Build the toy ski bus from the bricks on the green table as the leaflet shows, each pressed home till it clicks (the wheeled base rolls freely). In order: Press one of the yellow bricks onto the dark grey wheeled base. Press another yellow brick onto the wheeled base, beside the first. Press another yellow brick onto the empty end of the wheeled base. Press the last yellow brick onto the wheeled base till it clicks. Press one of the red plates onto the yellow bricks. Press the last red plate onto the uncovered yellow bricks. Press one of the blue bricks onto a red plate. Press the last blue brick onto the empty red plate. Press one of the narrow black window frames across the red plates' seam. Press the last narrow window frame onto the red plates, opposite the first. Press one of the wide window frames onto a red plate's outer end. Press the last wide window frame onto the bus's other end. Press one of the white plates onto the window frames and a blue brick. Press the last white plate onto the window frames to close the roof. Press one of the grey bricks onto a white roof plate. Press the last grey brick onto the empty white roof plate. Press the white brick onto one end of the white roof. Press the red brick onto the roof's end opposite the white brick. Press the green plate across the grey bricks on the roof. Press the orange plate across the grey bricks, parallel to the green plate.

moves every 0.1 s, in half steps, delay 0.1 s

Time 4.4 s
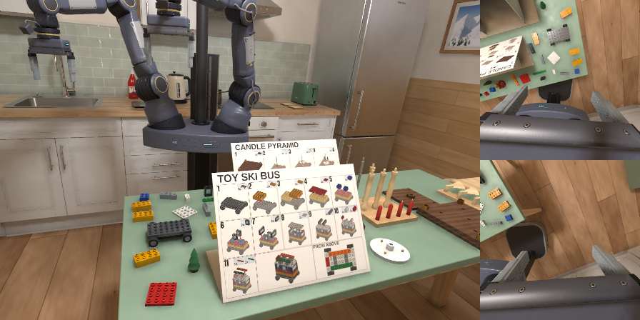C520 R337527500500600500400500505110e376455568 L441507465500600500400500505110e493459523

B524480472
B518485479
B510491488
hold
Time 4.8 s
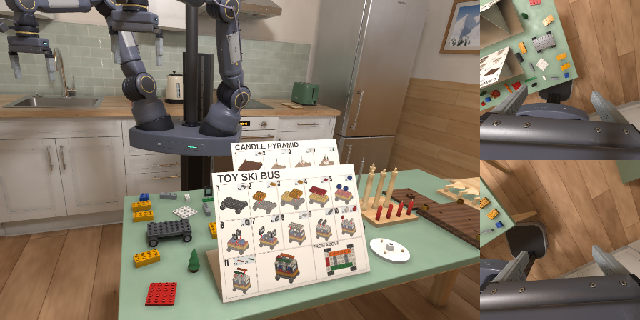C520 R326527500500600500401500511110e369455566 L427508459500600500401500512110e484459514

hold
hold
hold
hold
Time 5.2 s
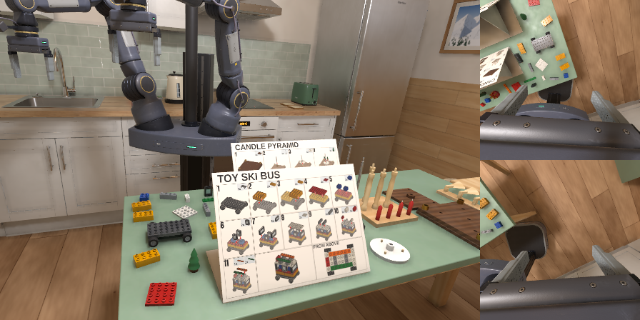C520 R325527501500600500401500512110e368455565 L426508459500600500401500512110e482459513

hold
hold
L526498495500486500500
L550498485502470502500
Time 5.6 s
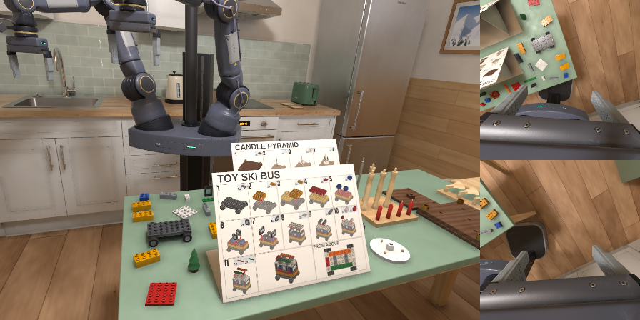C520 R325527501500600500401500512110e368455565 L428508458500600500400500508110e483459513

L577498472504454502500
L597498464504440502500
L609500457504432504500
L613500455504430504500
